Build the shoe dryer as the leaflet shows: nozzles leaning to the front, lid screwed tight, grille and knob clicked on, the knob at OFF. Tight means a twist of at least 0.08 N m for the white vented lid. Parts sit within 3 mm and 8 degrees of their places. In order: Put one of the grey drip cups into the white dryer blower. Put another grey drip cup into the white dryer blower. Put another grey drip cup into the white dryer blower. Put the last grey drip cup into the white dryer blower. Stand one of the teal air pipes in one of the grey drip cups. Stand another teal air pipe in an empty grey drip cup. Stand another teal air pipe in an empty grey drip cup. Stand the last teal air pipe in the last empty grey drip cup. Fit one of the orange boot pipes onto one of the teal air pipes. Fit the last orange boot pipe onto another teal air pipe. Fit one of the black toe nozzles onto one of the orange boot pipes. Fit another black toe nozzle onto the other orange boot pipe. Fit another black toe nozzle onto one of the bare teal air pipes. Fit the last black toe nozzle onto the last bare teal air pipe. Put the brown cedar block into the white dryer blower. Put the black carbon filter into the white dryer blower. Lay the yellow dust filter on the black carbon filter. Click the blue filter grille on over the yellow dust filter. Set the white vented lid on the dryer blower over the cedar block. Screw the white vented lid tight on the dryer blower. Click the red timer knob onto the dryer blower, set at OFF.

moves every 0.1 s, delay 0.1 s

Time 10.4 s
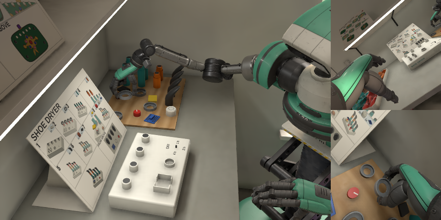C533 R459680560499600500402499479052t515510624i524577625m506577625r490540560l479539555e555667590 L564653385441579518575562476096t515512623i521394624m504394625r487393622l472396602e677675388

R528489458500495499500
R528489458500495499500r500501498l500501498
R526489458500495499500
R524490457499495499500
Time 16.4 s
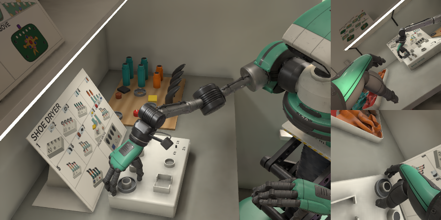C533 R472684434500600500419500442077t515503624i524595625m506594625r490540562l479540556e540658514 L564653385441579518575562476096t515512623i521394624m504394625r487393622l472396602e677675388

Ri500497500m500500501r500500502
Rm500499500r500500502
Ri500499500m500498500l500500501
R500496501m500497500r500500501
R500489501m500497500
R500477502m500497500l501500501
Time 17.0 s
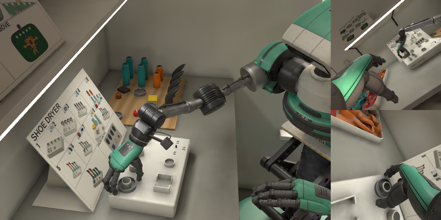C533 R472684434500600500419500442074t515503624i524590625m506594625r490541566l478539559e540658514 L564653385441579518575562476096t515512623i521394624m504394625r487393622l472396602e677675388

R501467504
R502469516500501500500
R503481533500502500500e490507528
R505493544500503500500
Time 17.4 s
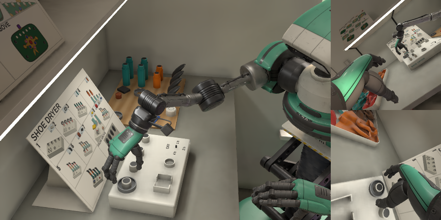C533 R472672437500600500418500442073t515503624i524590625m506591625r490540566l479539560e539654515 L564653384441579518575562476096t515512623i521394624m504394625r487393622l472396602e677675388

R506499547500503499500
R507501546500502499500
R506501546500502499500
R505501547501503499500
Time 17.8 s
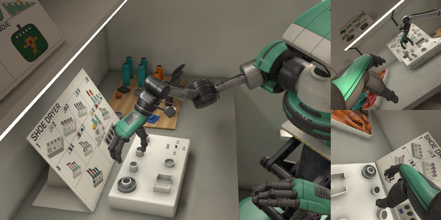C533 R474671455499600499416499446072t515503624i524590625m506591625r490540566l479539560e536662532 L564653385441579518575562476096t515512623i521394624m504394625r487393622l472396602e677675388

R504500547501503499500
R504500548
R505501548500502499500
R505501548500503499500
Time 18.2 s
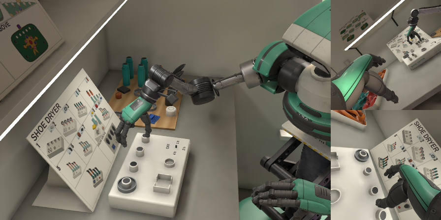C533 R477671475499600499414499449072t515503624i524590625m506591625r490540566l479539560e537668547 L564653385441579518575562476096t515512623i521394624m504394625r487393622l472396602e677675388

R505501548501503499500
R504501548501502499500e510501541
R503501549500502499500
R502500549500503500500
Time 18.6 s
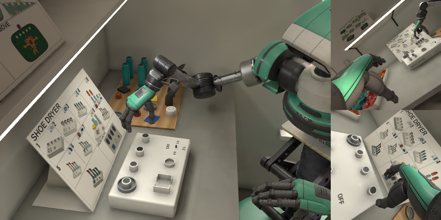C533 R479671495500600500412500452072t515503624i524590625m506591625r490540566l479539560e541670564 L564653385441579518575562476096t515512623i521394624m504394625r487393622l472396602e677675388

R501499548501503500500
R501500547501502499500
R501501547500502499500
R501502547
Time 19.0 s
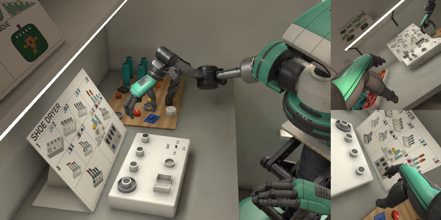C533 R480671515500600500411500455072t515503624i524590625m506591625r490540566l479539560e548669580 L564653385441579518575562476096t515512623i521394624m504394625r487393622l472396602e677675388

R499502547501501500500
R497502546501501500500
R495503547
R493504547
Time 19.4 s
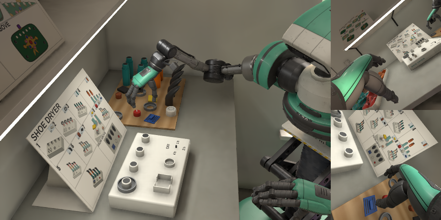C533 R480672534499600500410499457072t515503624i524590625m506591625r490540566l479539560e557668591 L564653385441579518575562476096t515512623i521394624m504394625r487393622l472396602e677675388

R492505547
R491504546
R491503545
R492502544
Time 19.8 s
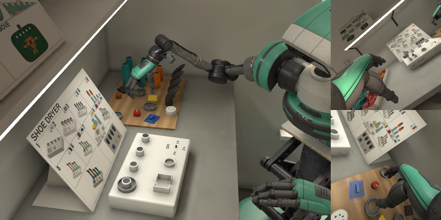C533 R477674554500600499410499457072t515503624i524590625m506591625r490540566l479539560e562671595 L564653385441579518575562476096t515512623i521394624m504394625r487393622l472396602e677675388

R492503544
R492504545
R492505546
R493510544
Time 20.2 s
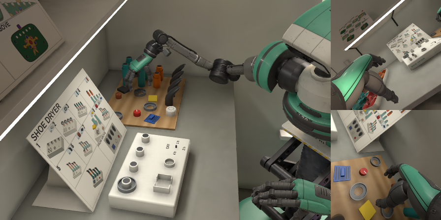C533 R473675573500600500410500457072t515503624i524590625m506591625r490540566l479539560e564671596 L564653385441579518575562476096t515512623i521394624m504394625r487393622l472396602e677675388

R494517540
R497524532
R500529522
R501526514
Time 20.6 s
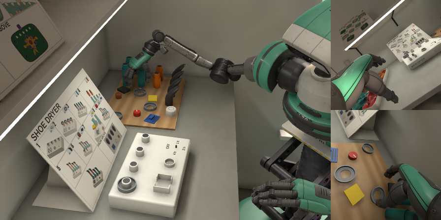C533 R471682590500600500410500457072t515503624i524590625m506591625r490540566l479539560e566671597 L564653385441579518575562476096t515512623i521394624m504394625r487393622l472396602e677675388

R500518508
R500508504
hold
hold
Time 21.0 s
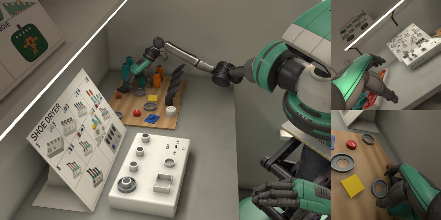C533 R471690594500600500410500457072t515503624i524590625m506591625r490540566l479539560e568675596 L564653385441579518575562476096t515512623i521394624m504394625r487393622l472396602e677675388

hold
hold
R500502500
R500504500
R501506500
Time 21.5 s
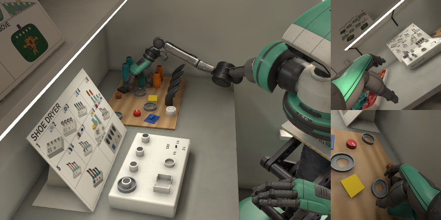C533 R471691594500600500410500457072t515503624i524590625m506591625r490540566l479539560e568675596 L564653385441579518575562476096t515512623i521394624m504394625r487393622l472396602e677675388

R501507500
R501508500
R500508500
R500506500
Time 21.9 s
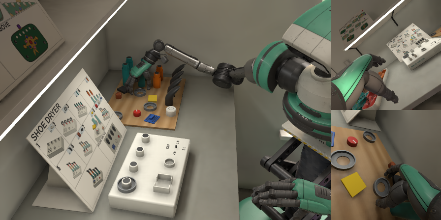C533 R472694594500600500410500457072t515503624i524590625m506591625r490540566l479539560e569676596 L564653385441579518575562476096t515512623i521394624m504394625r487393622l472396602e677675388

R500504500
hold
hold
Rt500502500i500497500m500497501
Rt500508500i500491500m500491500
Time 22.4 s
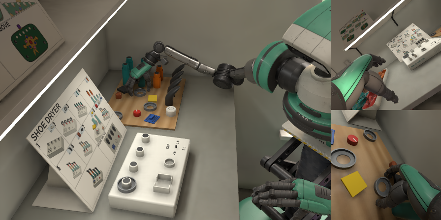C533 R472695594500600500410500457072t515503624i524590625m506591625r490540566l479539560e569677596 L564653385441579518575562476096t515512623i521394624m504394625r487393622l472396602e677675388

Rt500511500i500488500m500488500
Rt500511500i500488500m500488500
Rt500511500i500495500m500495500
Rt500499500i500501500m500495500
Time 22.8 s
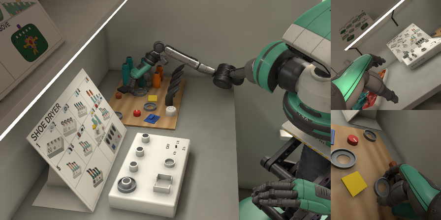C533 R472695594500600500410500457054t515510625i524579625m506579625r490540566l479539560e569677596 L564653385441579518575562476096t515512623i521394624m504394625r487393622l472396602e677675388

Rt500502500i500498500m500498500
R500500500t501509499i499494499m500495499r500500498l500500498
R500494499t501517498i499491499m500493498r500500497
R500486497t501518498i499491499l500500497
R500472492t501519498i499490499m500491498r500500497
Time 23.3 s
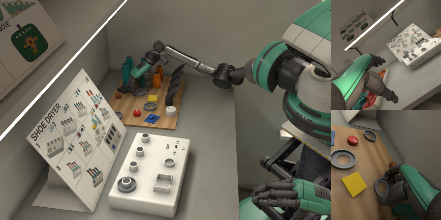C533 R472694594500600500410500457052t515511624i524578625m506578625r490540564l479539558e569677596 L564653385441579518575562476096t515512623i521394624m504394625r487393622l472396602e677675388

R500463485r500500497l501500498
R502466474500501500500r500500497l501501498
R505475464r500500497l500500498
R507485457500502499500l500500498
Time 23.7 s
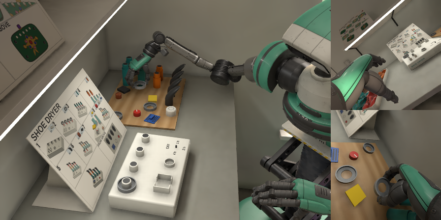C533 R472681586500600500409500458052t515511624i524578625m506577625r490540561l479540555e566672597 L564653385441579518575562476096t515512623i521394624m504394625r487393622l472396602e677675388

R508489454499502500500r500501497l500500498
R509492453499502500500
R510493453r500501498l500501498
R510493452500502500500
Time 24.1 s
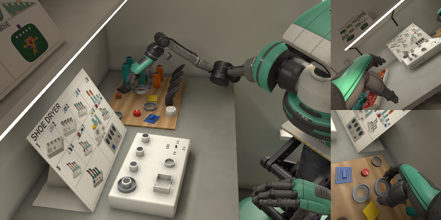C533 R475677566500600500408500460052t515511624i524578625m506577625r490541558l479540553e565673595 L564653385441579518575562476096t515512623i521394624m504394625r487393622l472396602e677675388

R509493452r499501498
R509493452499502500500
R509493452r499501499l500501499
R508494452499501500500
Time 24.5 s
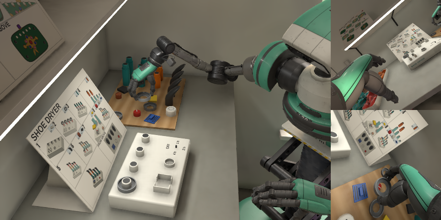C533 R479674546500600500407500463052t515511624i524578625m506577625r490542556l479541552e561671594 L564653385441579518575562476096t515512623i521394624m504394625r487393622l472396602e677675388

R506494453
R505495452
R504496452
R502497451
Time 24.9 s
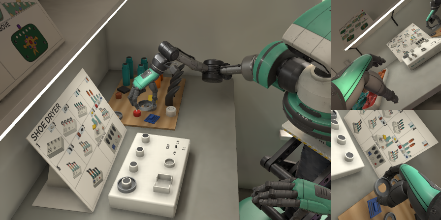C533 R481672525500600500407500464051t515511624i524578625m506577625r490542556l478542551e554667589 L564653385441579518575562476096t515512623i521394624m504394625r487393622l472396602e677675388

R500498451
R498499451500499500500
R497499450
R497499451499498500500
